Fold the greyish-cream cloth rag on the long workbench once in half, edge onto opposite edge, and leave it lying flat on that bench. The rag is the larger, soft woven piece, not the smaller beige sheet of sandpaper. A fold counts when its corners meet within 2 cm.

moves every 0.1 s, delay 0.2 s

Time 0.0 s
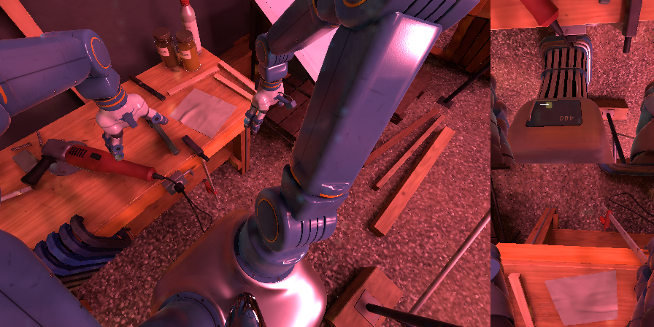C562 R516628365500600500429500430115t500428616i515570617m485570617e536522311 L430609330500600500571500571115t500572616i515429617m485429617e442527258

hold
R496502503500503501500t500505500i500494500m500494500
R491505507499508504500t500511500i500488500m500488500
R486507511499512506500t500511500i500489500m500489500
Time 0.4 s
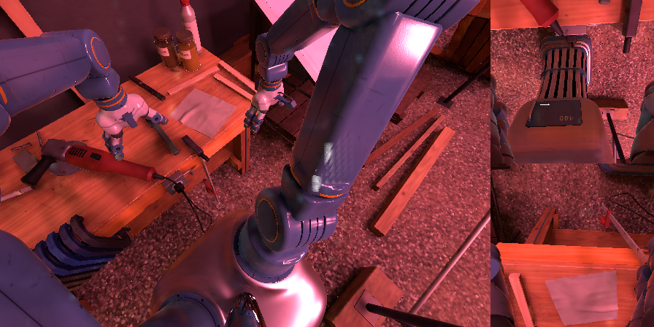C562 R515629366499600500427499432113t500431617i515567618m485567618e536522312 L430609330500600500571500571115t500572616i515429617m485429617e442527258

R482509514499515507500t500510499i500490499m500490499
R481511515500516508500t500510499i500490499m500490499
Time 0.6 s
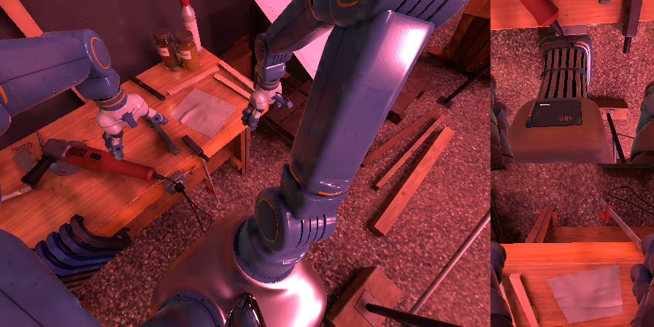C562 R512630368495600499422496438100t500437617i515560618m485560618e535524315 L430609330500600500571500571115t500572616i515429617m485429617e442527258

R482511514500516508500t500511500i500489500m500489500
R483511514499516508500i500495500m500495500
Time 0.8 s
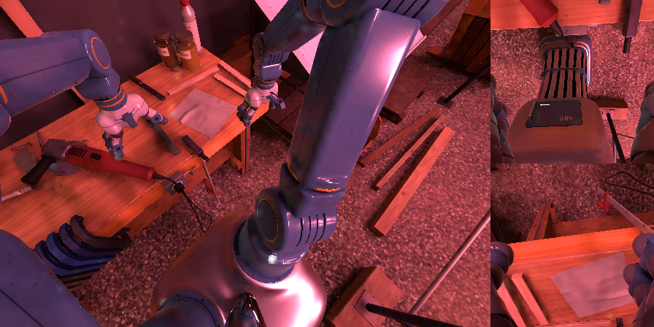C562 R508633371489599500415491448090t500443616i515555618m485555618e534525319 L430609330500600500571500571115t500572616i515429617m485429617e442527258

R483512513499516508500t500506500i500495500m500495500
R483512513499516508500t500501500i500498500m500498500
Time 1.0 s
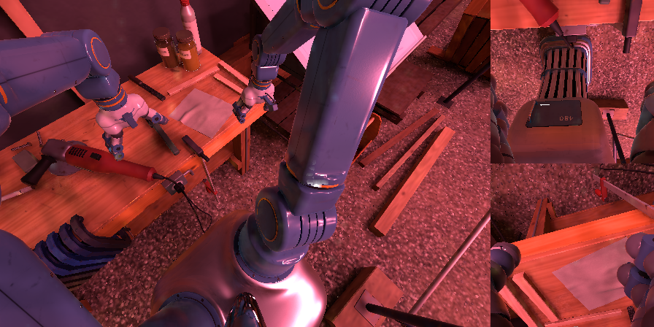C562 R503636375482598501409484461078t500449616i515550618m485550618e533528322 L430609330500600500571500571115t500572616i515429617m485429617e442527258

R484512513500516508500t500502500
R485513512500516508500t500510499i500492500m500492500
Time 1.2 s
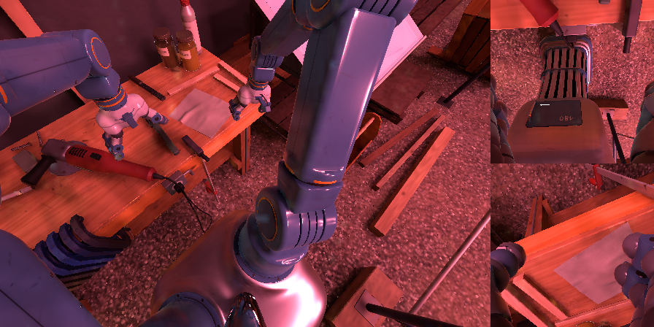C562 R500638377478597502407479470075t500450616i515549617m485549617e532530325 L430609330500600500571500571115t500572616i515429617m485429617e442527258

R486514511499516508500t500502500i500497500m500497500
R486514511499516508500t500506500i500494500m500494500
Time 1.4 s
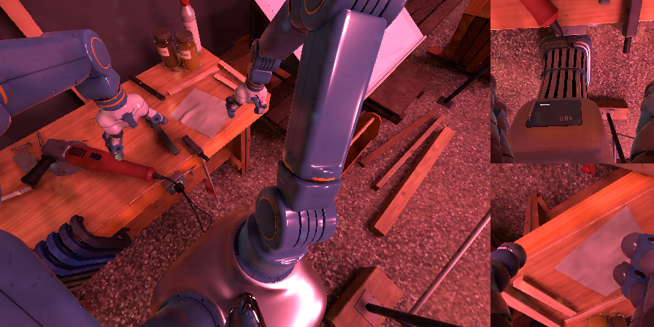C562 R497641380473596505405474482072t500453616i515547618m485547618e531532328 L430609330500600500571500571115t500572616i515429617m485429617e442527258

R486514510499516509500t500498500i500501500m500501500
R487515510500516509500i500501500m500501500
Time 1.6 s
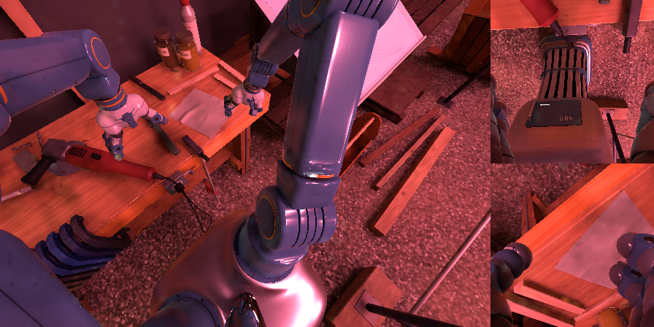C562 R494644383468594508405468494067t500455616i515544618m485544618e531535331 L430609330500600500571500571115t500572616i515429617m485429617e442527258

R488515510500516508500
R488515509499516508500
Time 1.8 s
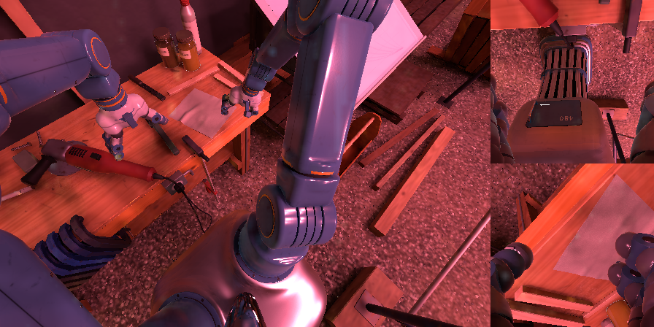C562 R491648385463592512408462505067t500455616i515544618m485544618e532538334 L430609330500600500571500571115t500572616i515429617m485429617e442527258

R488516508499516508500
R489516508499516508500
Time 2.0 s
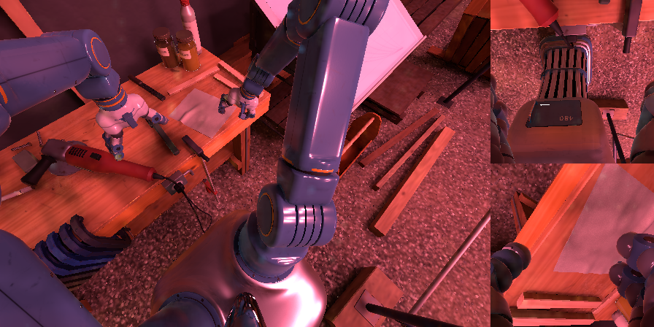C562 R488651387459590516411457517068t500454616i515545618m485545618e533541337 L430609330500600500571500571115t500572616i515429617m485429617e442527258

R490516507499516508500
R492515506500515507500
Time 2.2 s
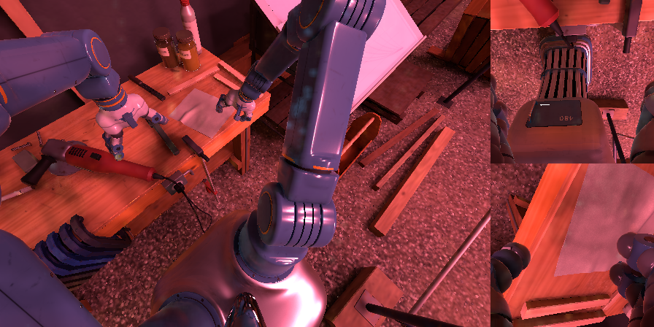C562 R486655389456588520417452528069t500454616i515545618m485545618e535545340 L430609330500600500571500571115t500572616i515429617m485429617e442527258

R494512505500512506500
R496507503500508504500
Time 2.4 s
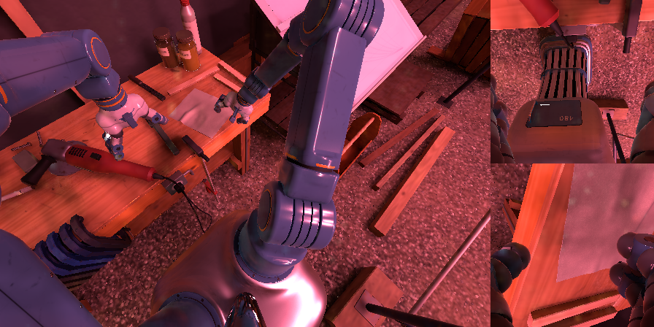C562 R484658390454585525423448537069t500454616i515545618m485545618e539550342 L430609330500600500571500571115t500572616i515429617m485429617e442527258

hold
hold
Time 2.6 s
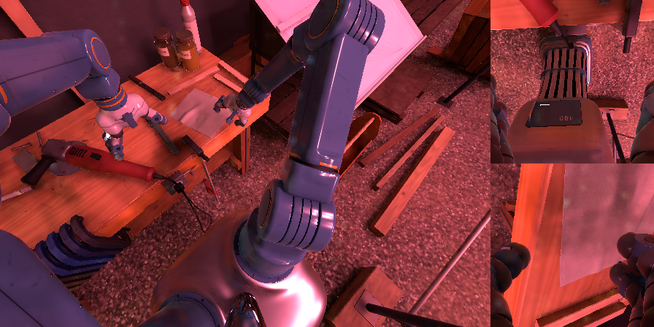C562 R483660391453584528428445543069t500454616i515545618m485545618e541553343 L430609330500600500571500571115t500572616i515429617m485429617e442527258

R500500500
hold
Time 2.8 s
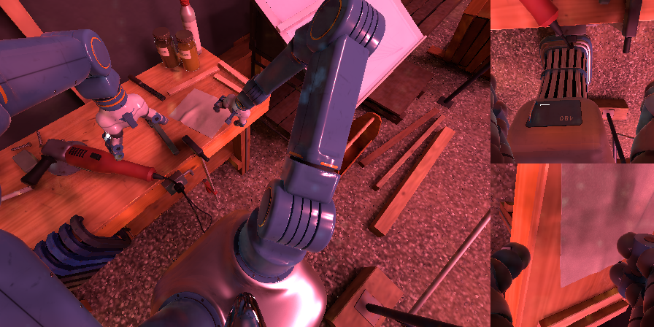C562 R483660391453584528428445543069t500454616i515545618m485545618e542553344 L430609330500600500571500571115t500572616i515429617m485429617e442527258

R499508499
R498519498
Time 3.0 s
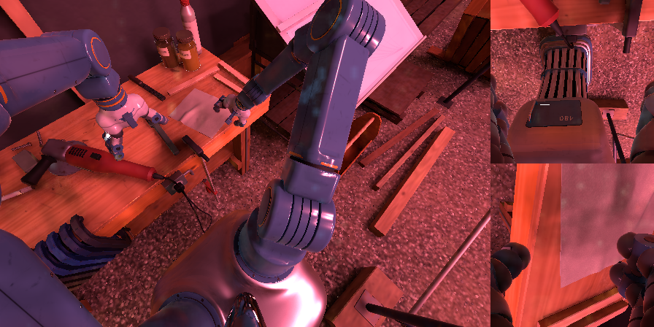C562 R483661391453584528428445543069t500454616i515545618m485545618e542553344 L430609330500600500571500571115t500572616i515429617m485429617e442527258

R497526497
R498529497
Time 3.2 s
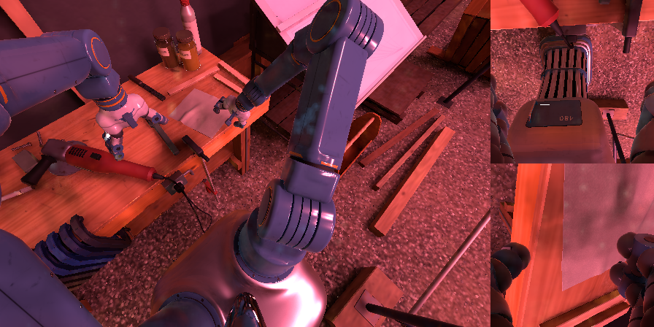C562 R482666391453584528428445543069t500454616i515545618m485545618e543557346 L430609330500600500571500571115t500572616i515429617m485429617e442527258

R498525498
R499518499
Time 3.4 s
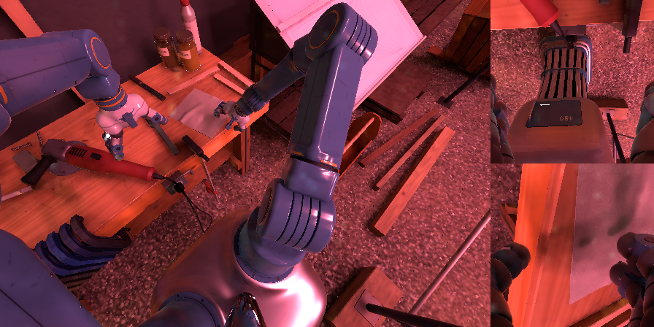C562 R482671390453584528428445543069t500454616i515545618m485545618e544563348 L430609330500600500571500571115t500572616i515429617m485429617e442527258

R500511499
R501508500
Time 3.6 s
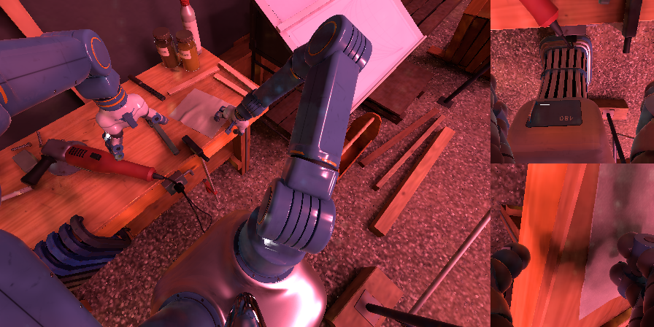C562 R481675390453584528428445543069t500454616i515545618m485545618e545567349 L430609330500600500571500571115t500572616i515429617m485429617e442527258

R500505500
hold
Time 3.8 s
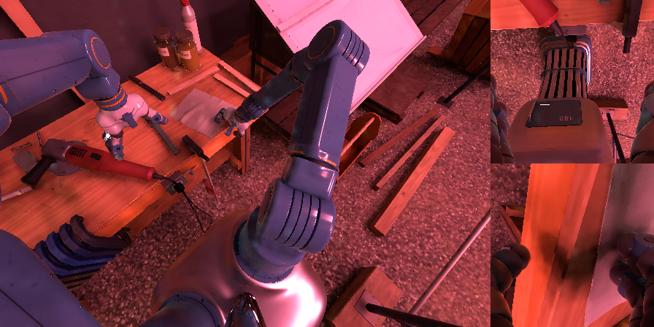C562 R481677390453584528428445542069t500454616i515546617m485546617e546569350 L430609330500600500571500571115t500572616i515429617m485429617e442527258

R500503500500500500500
Rm500499500 L500500500
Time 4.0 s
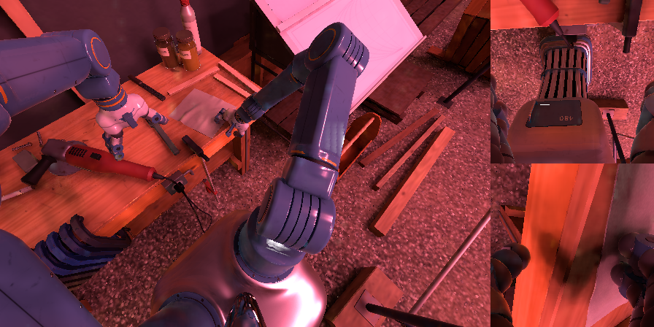C562 R481677390452583529428445542070t500454616i515546617m485546617e546570350 L430609330500600500571500571115t500572616i515429617m485429617e442527258

Rt500501500
R499501498499501500500t500505500i500495500m500495500
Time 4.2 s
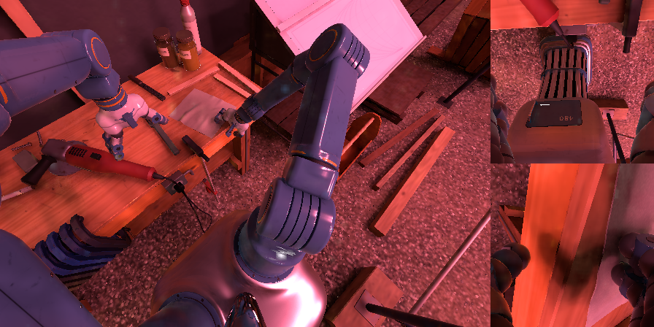C562 R481677390452583529429444542070t500454616i515547617m485547617e547570350 L430609330500600500571500571115t500572616i515429617m485429617e442527258

R498499496500502500500
R497499494500503500500t500505500i500495500
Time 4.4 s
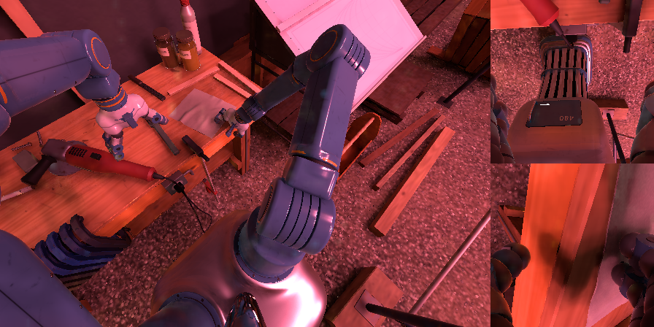C562 R481677390452583529429444543069t500455616i515546617m485546617e547571350 L430609330500600500571500571115t500572616i515429617m485429617e442527258

R496499492500504501500t500505500i500495500m500495500
R496499492501504502500t500505500i500495500m500495500e513509498
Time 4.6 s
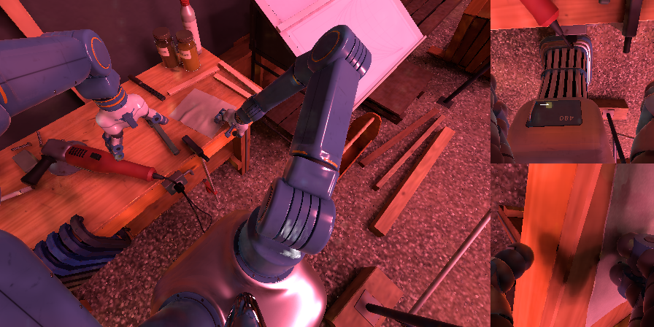C562 R480677389452582531431443544063t500458616i515544617m485544617e548571350 L430609330500600500571500571115t500572616i515429617m485429617e442527258

R496499493501504502500t500505500i500495500m500495500e513511498
R497499494501504501500t500505500i500495500m500495500
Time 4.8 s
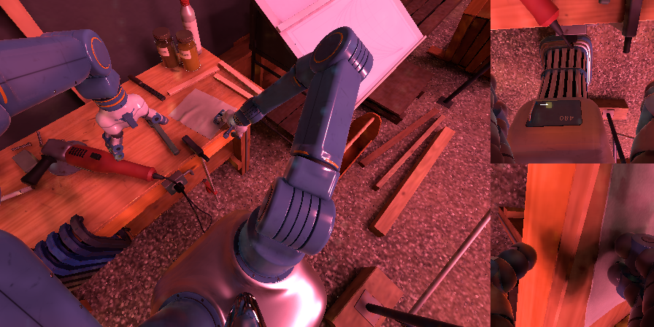C562 R480677387452582532432442546059t500461616i515542617m485542617e551573349 L430609330500600500571500571115t500572616i515429617m485429617e442527258

R497499493501504501500t500505500i500495500m500495500
R497499493501504502500t500505500i500495500m500495500
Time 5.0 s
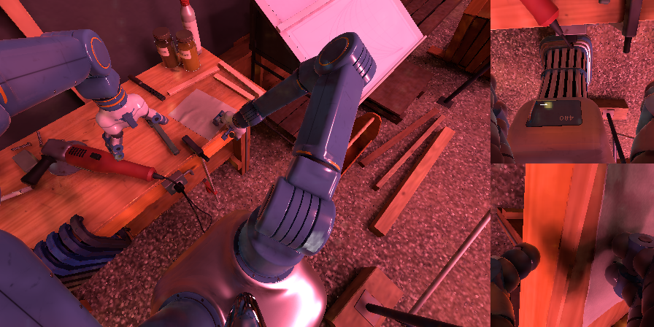C562 R479676386452581534434441547054t500463616i515540618m484540618e553575349 L430608330500600500571500571115t500572616i515429617m485429617e442527258

R497499494501504502500t500505500i500495500m500495500
R497499494501503501500t500505500i500495500m500495500
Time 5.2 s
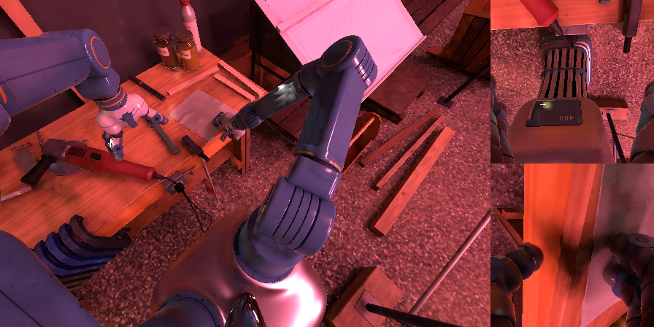C562 R478676385452580537437440549049t500466616i515538618m484538618e555576349 L430608330500600500571500571115t500572616i515429617m485429617e442527258

R498498495502503501500t500505500i500494500m500494500
R498498495502503502500t500505500i500494500m500494500
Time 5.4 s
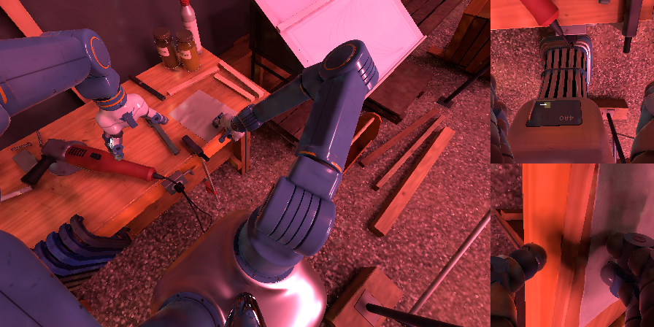C562 R478676383453579538439439550044t500469616i515535618m484536618e556578348 L430608330500600500571500571115t500572616i515429617m485429617e442527258

R498499495501503502500t500505500i500494500m500494500
R499499495501503501500t500505500i500494500m500494500
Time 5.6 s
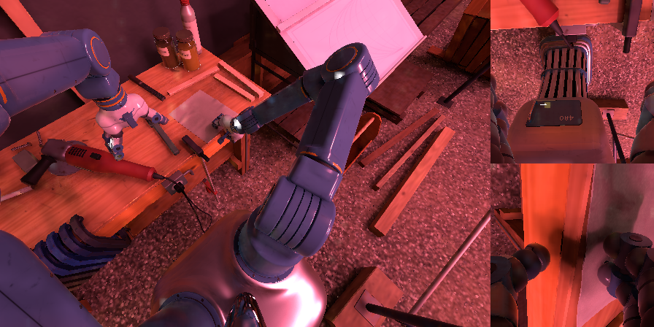C562 R477675382452578541441437550038t500472616i515532618m484532618e558580348 L430608330500600500571500571115t500572616i515429617m485429617e442527258

R499498496501502501500t500505500i501494500m500494500
R499498497501502501500t500505500i501493500m501494500
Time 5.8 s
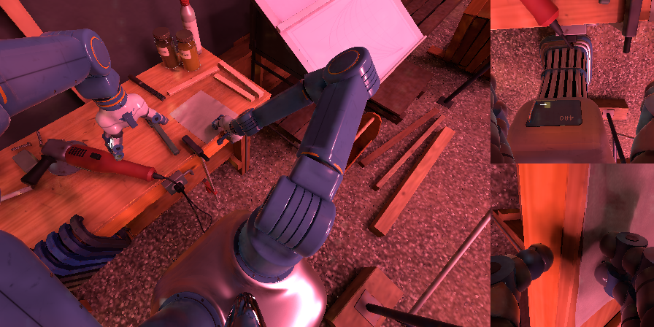C562 R477675381453577542442436551033t500474616i515530618m484530618e559581348 L430608330500600500571500570115t500572616i515429617m485429617e442527258

R499498496500502501500t500505500i500493500m501493500
R499498496500502500500t500505500i500493499m500493499
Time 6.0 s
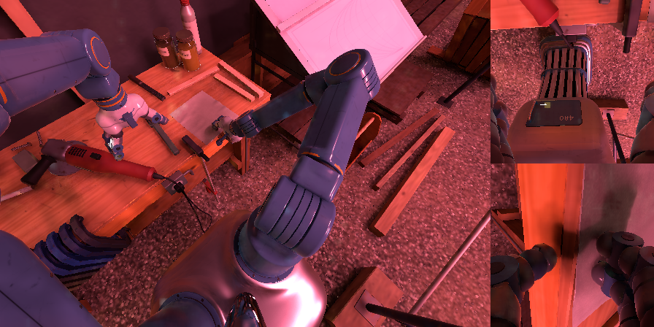C562 R477675381453576544444436552027t500477616i515527618m484527618e560582348 L430608330500600500571500570115t500572616i515429617m485429617e442527258

R499499497t500505500i500492499m500493499
R500499498500501500500t500506500i500493499m500493499
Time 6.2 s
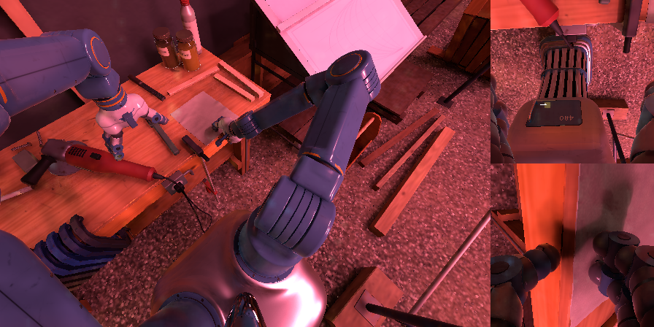C562 R476674380453576544445435553022t500480616i515524618m485524618e560582347 L430608330500600500571500570115t500572616i515429617m485429617e442527258

R500499498t500506500i500493499m500493499
R501499498t500506500i500493499m500493499
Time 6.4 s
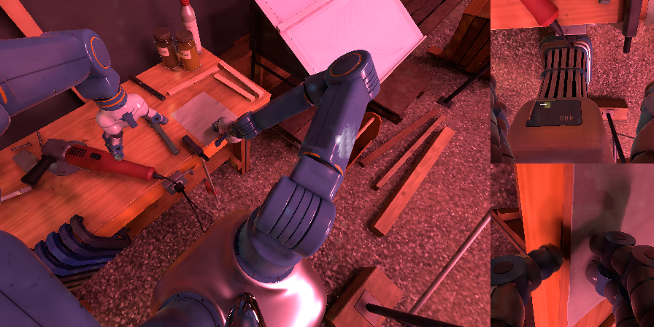C562 R476674379453576545445435553016t500483616i515522618m485522618e560582347 L430608330500600500571500570115t500572616i515429617m485429617e442527258

R501499498t500506500i500493499m500493499
R502499499t500506499i500492501m500493500
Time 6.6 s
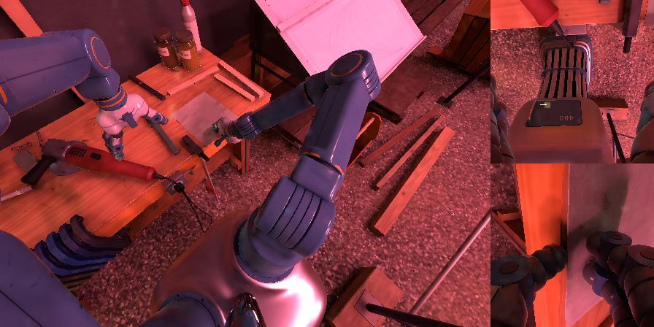C562 R476673379453576545445435553010t500486616i515519618m485519618e560582347 L430608330500600500571500570115t500572616i515429617m485429617e442527258

R502499499t500506499i501492501m500492502
R502499499t500506500i500490500m500491501
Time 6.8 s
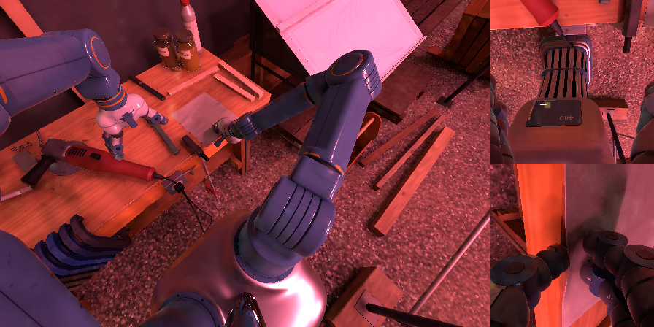C562 R477673379453576545445435553003t500490616i515516620m485516619e560581347 L430608330500600500571500570115t500572616i515429617m485429617e442527258

R502499499t500505500m500491499
R501499499t500500499i500492498m500493498
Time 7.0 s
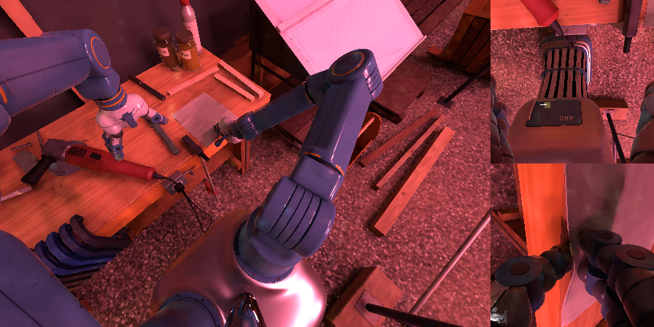C562 R477672378453576545445435553000t500493617i515513621m485513621e560581347 L430608330500600500571500570115t500572616i515429617m485429617e442527258

R501500499t500499499m500497499
R501500499i500494497e503502499
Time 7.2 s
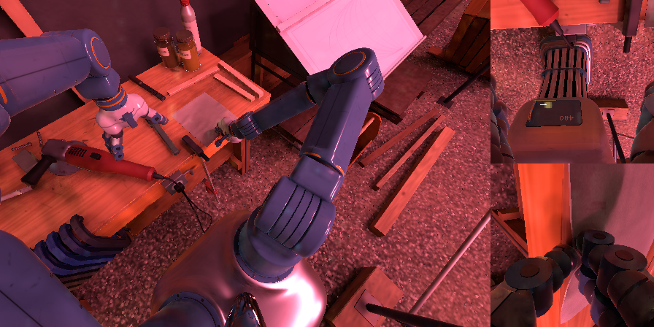C562 R477672378453576545445435553000t500493617i515511621m485511621e561580347 L430608330500600500571500570115t500572616i515429617m485429617e442527258

R502500499
R501499499t500502499i500499500
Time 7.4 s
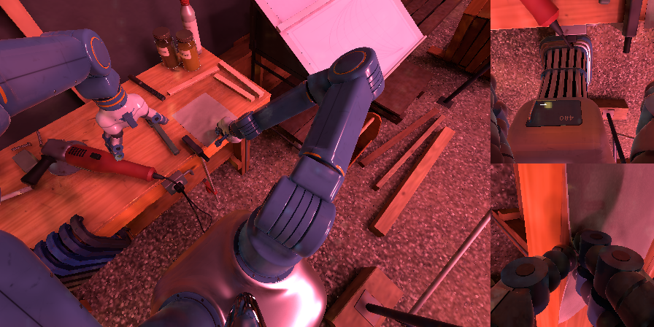C562 R477672378453576545445435553000t500492617i515510620m485511621e561581346 L430609330500600500571500570115t500572616i515429617m485429617e442527258

R500498500t500504498i500498500m500496499
R500497500498500498500t500506496i500496498m500495497
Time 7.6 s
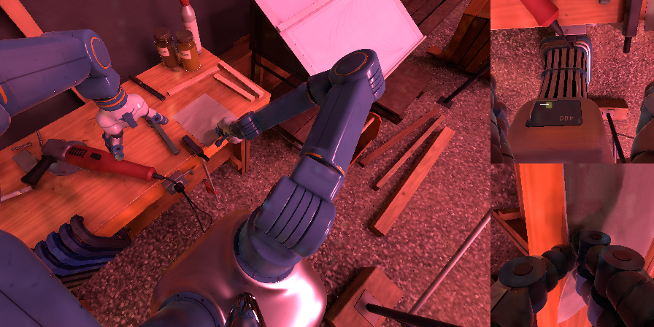C562 R477672378453576545445435553000t500492616i515509620m485510621e561581346 L430609330500600500571500570115t500572616i515429617m485429617e442527258

R500495500496500496500
R500492500493500492500t500505497m500496498
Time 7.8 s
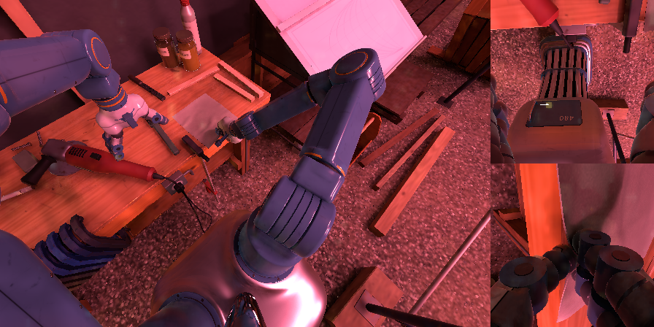C562 R477671378454577544444437554000t500493616i515509620m485509620e560579346 L430609330500600500571500570115t500572616i515429617m485429617e442527258

R499490500490500489500
R498489501488500488500
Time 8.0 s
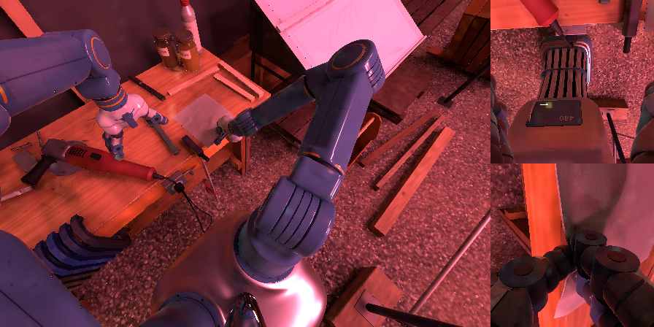C562 R477669378460583538440445558000t500493616i515508619m484508620e555572347 L430609330500600500571500570115t500572616i515429617m485429617e442527258

R498490503489500489500e449457495
R497490504491500490500e453467493
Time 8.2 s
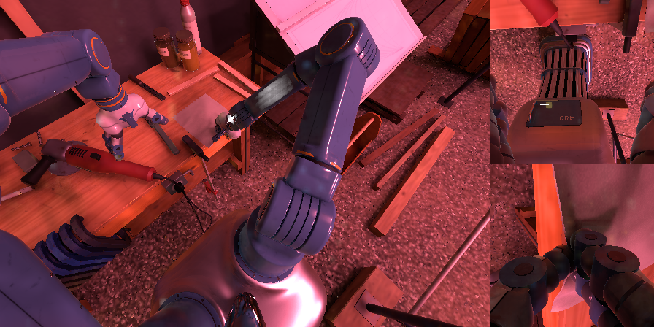C562 R477668378466588532436453561000t500493616i516508619m484508620e544561347 L430609330500600500571500570115t500572616i515429617m485429617e442527258

R498491505492501490500e463478494
R496492505492501490500e479492499
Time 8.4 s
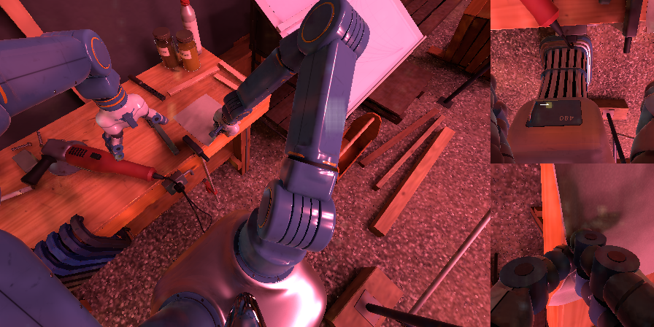C562 R477666379473593526433462564000t500493616i516508619m484508620e534553346 L431609330500600500571500570115t500572616i515429617m485429617e442527258

R496494503490500491500
R496496502490500491500
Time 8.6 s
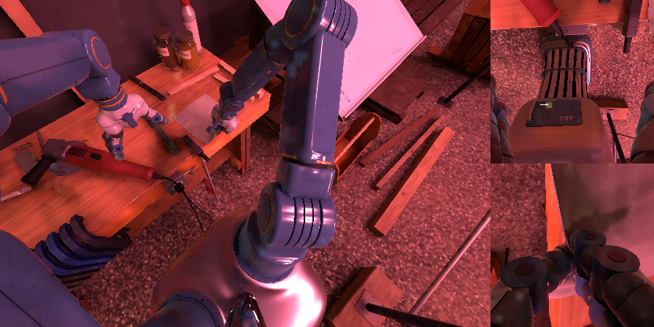C562 R476664380480596521431471567000t500493616i516508619m484508620e529551345 L431609330500600500571500570115t500572616i515429617m485429617e442527258

R497498502491500491500
R497498501494500494500
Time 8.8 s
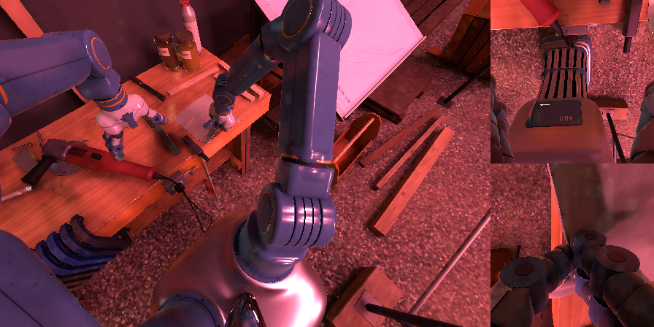C562 R475663381486598514430481569000t500493616i516508619m484508620e529554347 L430609330500600500571500570115t500572616i515429617m485429617e442527258

R498499500
hold
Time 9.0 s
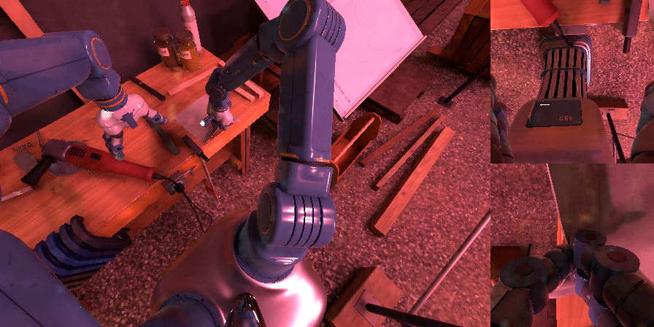C562 R474663381491599509429488569000t500493616i516508619m484508620e528556348 L431609330500600500571500570115t500572616i515429617m485429617e442527258

hold
hold
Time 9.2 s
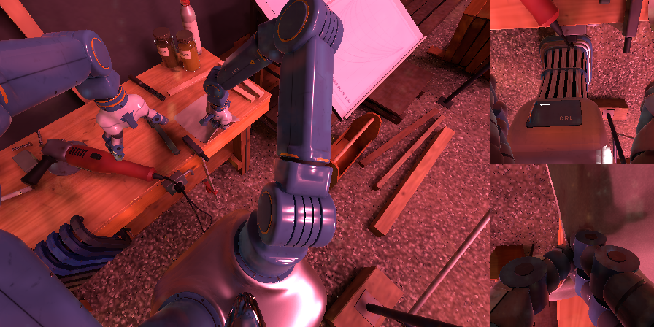C562 R474663381491599508429488569000t500493616i516508619m484508620e528556348 L430609330500600500571500570115t500572616i515429617m485429617e442527258

hold
hold
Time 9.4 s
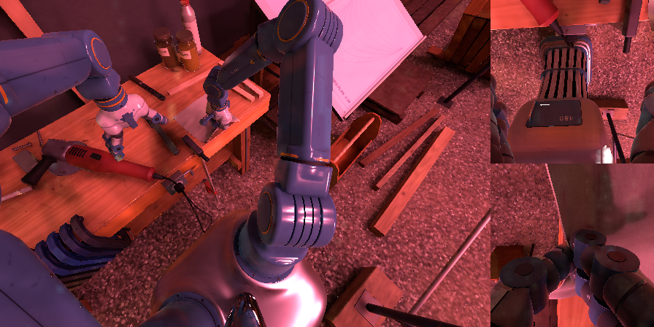C562 R474663381491599508429488569000t500493616i516508619m484508620e527556348 L430609330500600500571500570115t500572616i515429617m485429617e442527258

hold
hold
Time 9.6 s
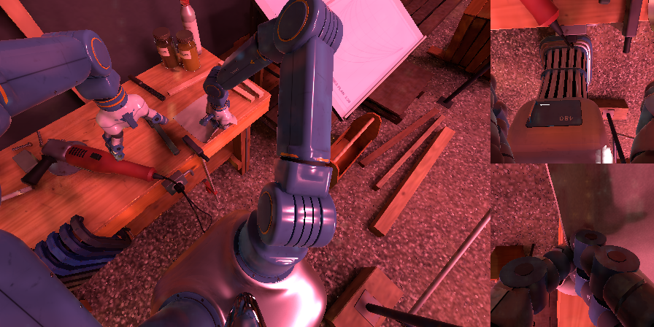C562 R474663381491599509429488569000t500493616i516508619m484508620e527556348 L430609330500600500571500570115t500572616i515429617m485429617e442527258

hold
R497500503496500496500
R494500507492500491500
R491500509489500489500
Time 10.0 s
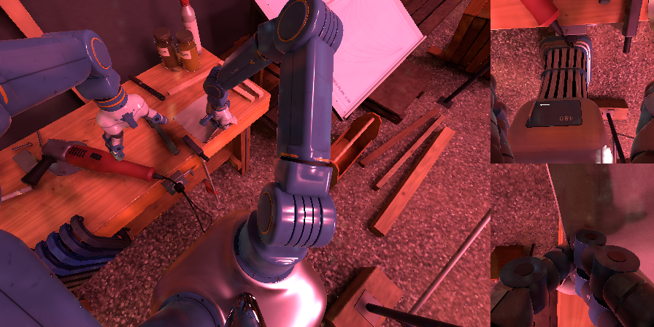C562 R473663382494600506429491570000t500493616i516508619m484508620e527557349 L430609330500600500571500570115t500572616i515429617m485429617e442527258

R490500509488500488500
R487500511490499489500
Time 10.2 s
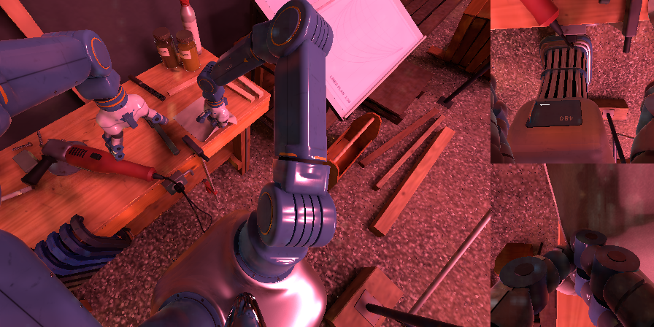C562 R472663384502600498429503570000t500493616i516508619m484508620e523562351 L430609330500600500571500570115t500572616i515429617m485429617e442527258

R485500513492499491500
R484501514495499495500
